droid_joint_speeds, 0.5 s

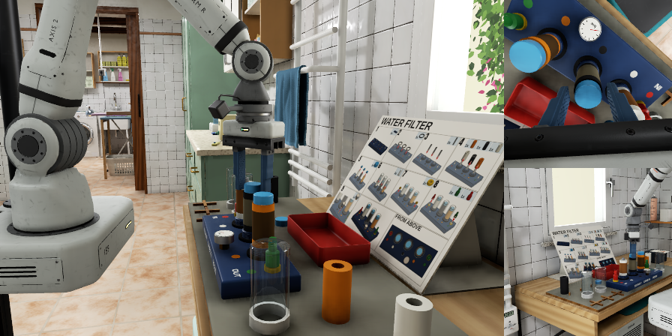R joints 7 11 125 0 44 -58, 454 -48 147, -1 0 -100, -78 63 1, 49. Torso joints 455. Base. Camera 422 -761 309, 4 98 -18, 100 -4 0

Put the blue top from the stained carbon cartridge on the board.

[0.00, 0.00, 0.00, 0.00, 0.00, 0.00, 0.81, 0.000, 0.000, 0.000, 0.000]
